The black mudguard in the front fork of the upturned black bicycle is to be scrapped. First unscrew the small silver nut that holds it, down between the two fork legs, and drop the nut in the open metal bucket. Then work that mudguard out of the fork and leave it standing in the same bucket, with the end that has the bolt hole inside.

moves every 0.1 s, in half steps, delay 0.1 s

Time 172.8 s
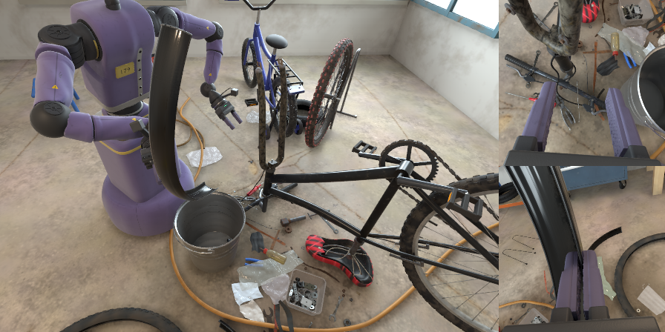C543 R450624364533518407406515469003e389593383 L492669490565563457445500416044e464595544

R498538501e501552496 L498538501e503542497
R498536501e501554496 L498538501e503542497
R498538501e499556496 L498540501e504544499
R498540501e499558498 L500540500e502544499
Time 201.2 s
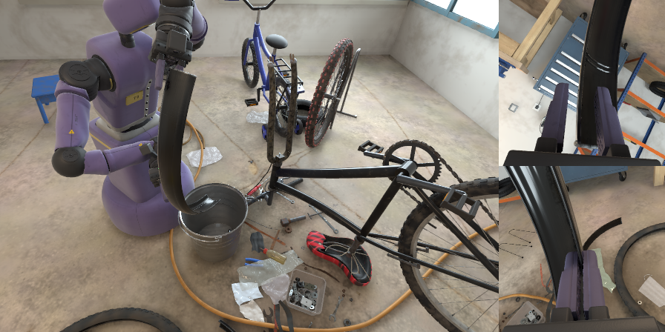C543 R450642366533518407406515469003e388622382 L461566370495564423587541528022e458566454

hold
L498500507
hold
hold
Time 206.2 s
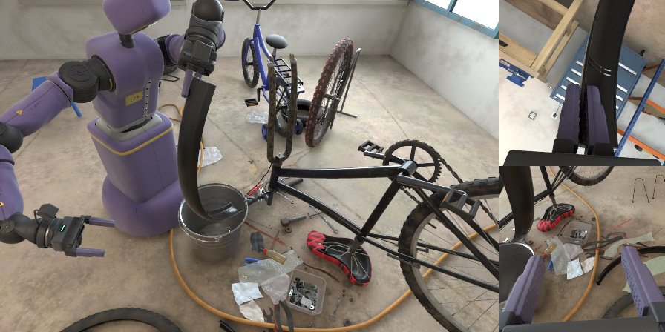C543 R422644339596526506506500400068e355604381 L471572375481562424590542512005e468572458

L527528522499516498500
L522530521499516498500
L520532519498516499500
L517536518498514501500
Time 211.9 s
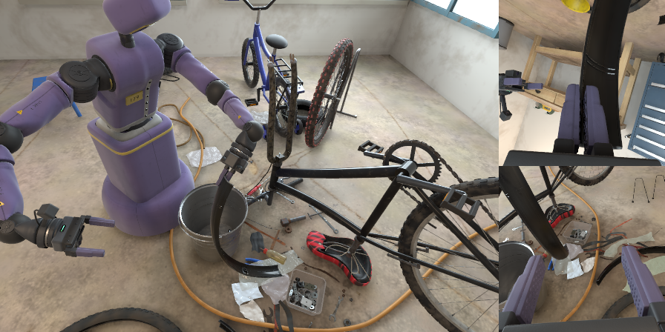C543 R422644339596526506506500400068e355604381 L481650387451560437585519451004e475616465

hold
L500498508
L501500512
L501502512
L503502512
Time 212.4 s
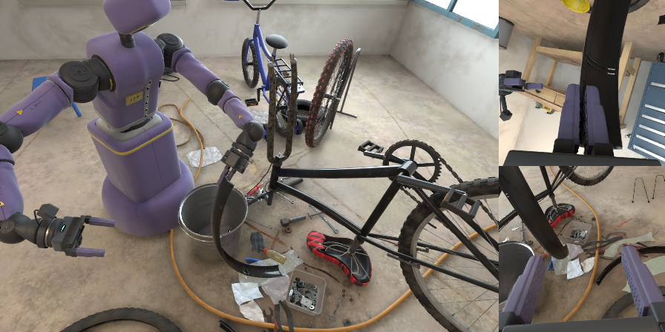C543 R422644339596526506506500400068e355604381 L482651387451560437585519451004e475616465

L503500512
L501500512
L501500512
L501498512
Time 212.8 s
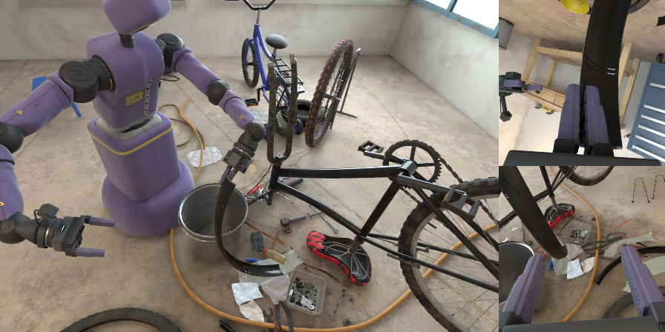C543 R422644339596526506506500400068e355604381 L483652389451560437585519451004e476617466

L501496512
L503496512
L503496512500500500500
L503496510
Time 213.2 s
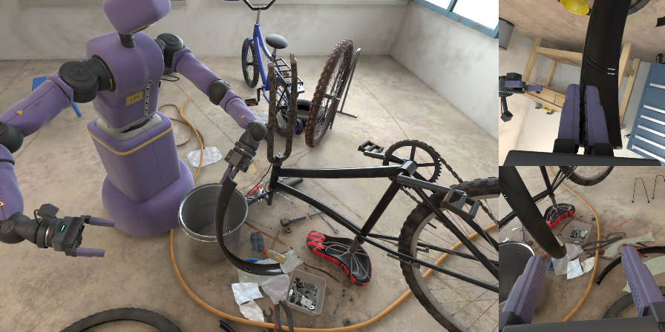C543 R422644339596526506506500400068e355604381 L484652390450560437585519451004e476617467

L503496510
L503496510501498498500
L503496512
L503496512
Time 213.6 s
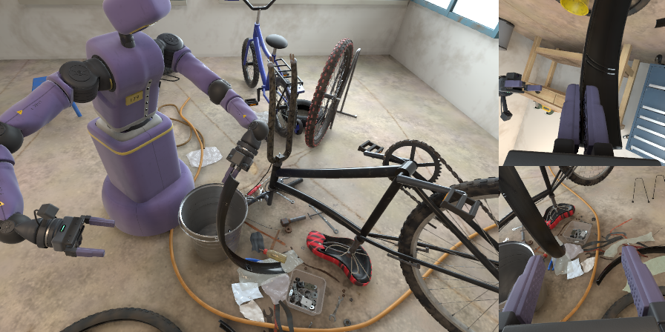C543 R422644339596526506506500400068e355604381 L486652391451561438586520452004e477617468

L503496510
L503496510
L501494510
L501494512
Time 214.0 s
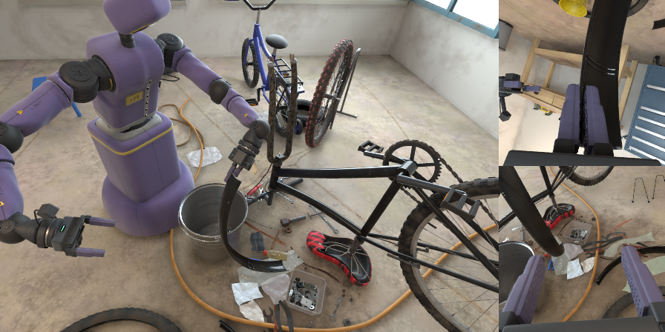C543 R422644339596526506506500400068e355604381 L487652392451561438586520452004e477616468

hold
hold
hold
L490498503500502500500
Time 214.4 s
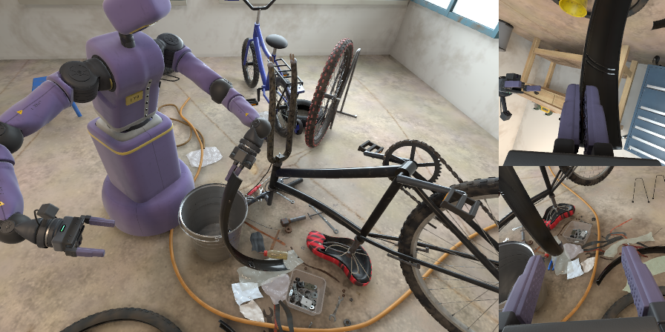C543 R422644339596526506506500400068e355604381 L488652393451561438585520452004e478617469

L484498500502504499500
L482494501500504500500
L485492500500502500500
L487494499
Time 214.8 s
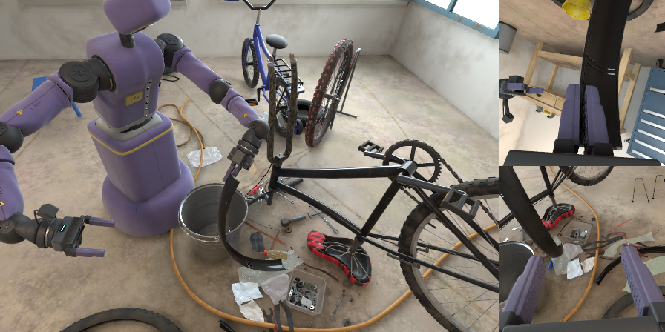C543 R422644339596526506506500400068e355604381 L485652393449562440584521450004e477616467

L489492499500500500500
L492492500501498502500
L494492502
L497494505
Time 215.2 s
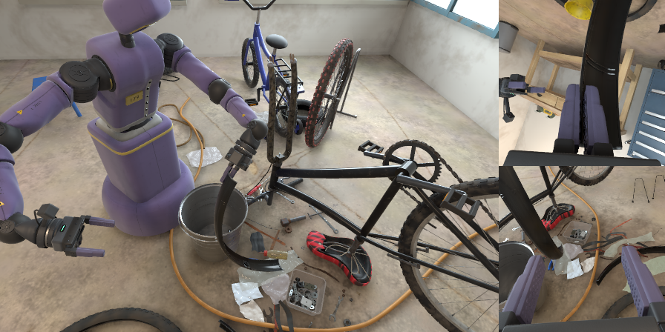C543 R422644339596526506506500400068e355604381 L484651391449562440584522451004e476616467

L500494508
L503496512500498500500
L503496512501498502500
L501496510
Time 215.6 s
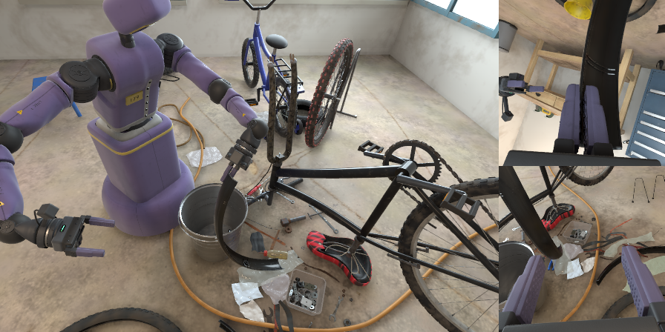C543 R422644339596526506506500400068e355604381 L485651392449562440585523452004e477616467

L501494510
L503494510500498500500
L503494510
L501496510500500500500
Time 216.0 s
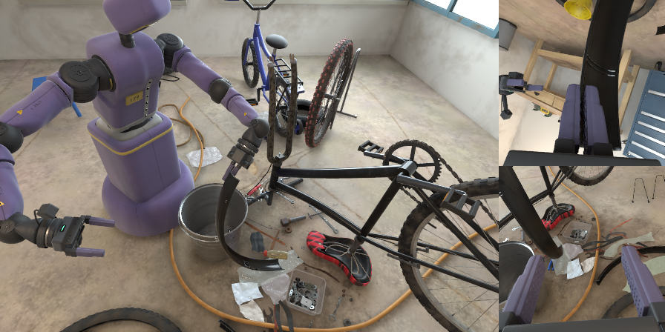C543 R422644339596526506506500400068e355604381 L486651393449562440585524453003e477616468

L501496512
L503494510500498500500
L503494510
hold
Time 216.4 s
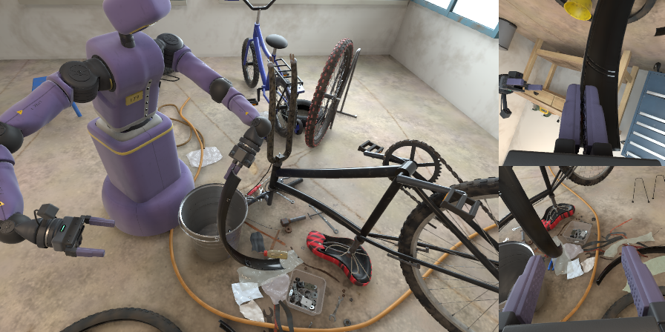C543 R422644339596526506506500400068e355604381 L487651394449562440585525453003e478616468

L498496507
hold
hold
hold
